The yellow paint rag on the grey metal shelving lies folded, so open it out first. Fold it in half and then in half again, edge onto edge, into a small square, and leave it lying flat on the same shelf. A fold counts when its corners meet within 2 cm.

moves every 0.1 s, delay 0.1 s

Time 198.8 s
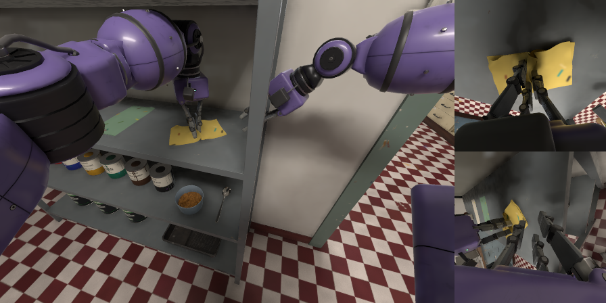C539 R518560369439572533558569457022e618503294 L475571374500600500594500535006e451517294

hold
L499496500502500493500
L498490500505500487500
L496487500506498484500
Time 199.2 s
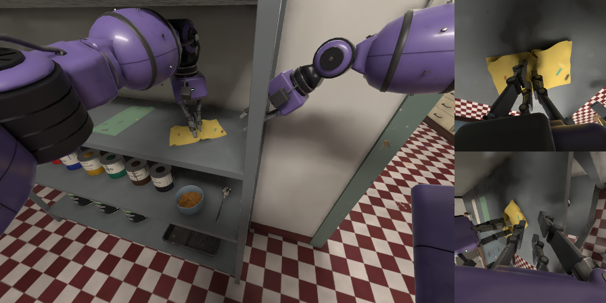C539 R518560369439572533558569457022e618503294 L475569374509600504593491534006e443517292

R499500499 L499487499506498483500
L501488500506498484500
R500500500 L501488500506497484500
L500489500506497484500
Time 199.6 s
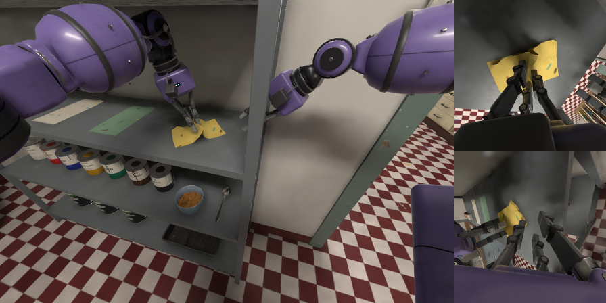C539 R518560369439572533558569457022e618503294 L475563374532594514587466536005e426519287

L499489500507497484500
L501488501507497484500
L502488501507496484500
L503488501507496484500
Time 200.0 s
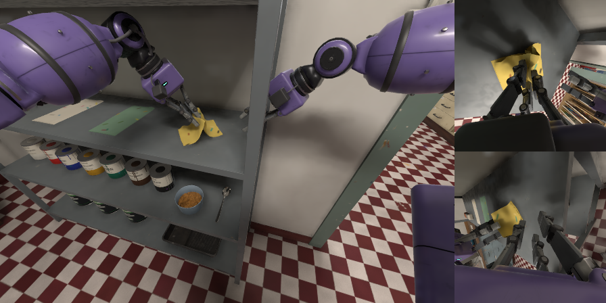C539 R518560369439572533558569457022e619503294 L475558374551582525574443535005e414525282

L503488501508496485500
L502488502508496485495
L502489502508496485500
L502492501508496485500
